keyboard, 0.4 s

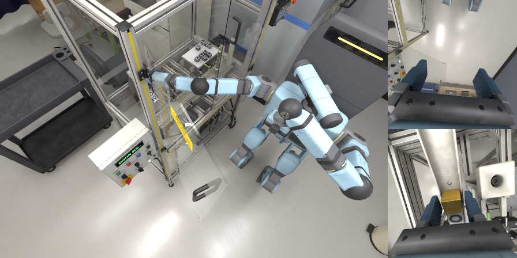R -325 1194 979, -31 91 29, 68 0 73, 48. L 352 790 415, 0 100 0, 74 0 -68, 94. Camera 2255, 2 88 47, 100 -2 0

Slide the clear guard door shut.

R> r4 s1 x2
